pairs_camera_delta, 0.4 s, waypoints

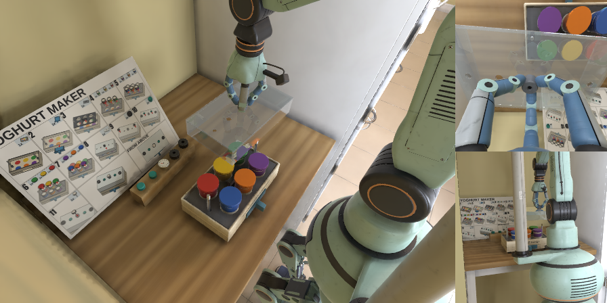R 39 -124 701, -5 62 78, -91 29 -29, 17, tips 0 -18 145, 12 8 145, -14 9 145. Base. Camera 1527, 4 -63 -78

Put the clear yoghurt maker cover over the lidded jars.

position x=-13 y=+84 z=-76 rotation rx=-0.5 ry=+0.1 rz=-0.2 grip=+3 thumb thumb_x=+0 thumb_y=+28 thumb_z=-18 index index_x=-29 index_y=-20 index_z=-25 middle middle_x=+33 middle_y=-22 middle_z=-29 | base forward=+0 left=+0 turn_left=+0.0
